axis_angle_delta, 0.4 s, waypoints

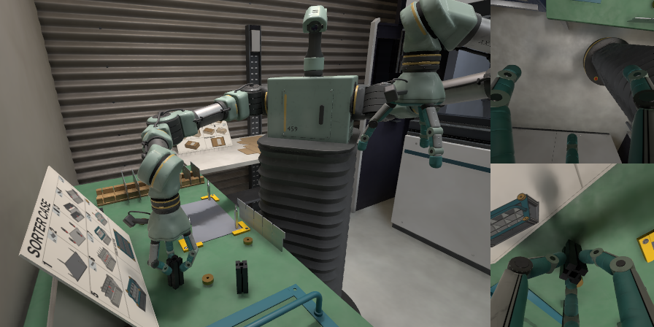R 595 -174 55, 0 0 -100, -99 16 0, 23, tips 0 -18 144, 18 9 145, -18 9 145. L 362 272 320, 0 0 -100, 0 -100 0, 142, tips 0 82 147, 71 -41 147, -71 -41 147. Base. Camera 981 210 472, -85 -42 -32, -44 90 -3

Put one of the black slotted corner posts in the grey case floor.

right position: -1.2 -0.4 2.9; rotation: -0.04 -0.14 -0.99 2.8; gripper: 0.8; thumb: 0.0 0.8 -0.4; index: -1.7 -0.7 -0.8; middle: 1.7 -0.6 -0.8
left position: 0.0 0.0 0.0; rotation: 0.74 -0.68 0.00 0.1
base: 0.0 0.0 0.0
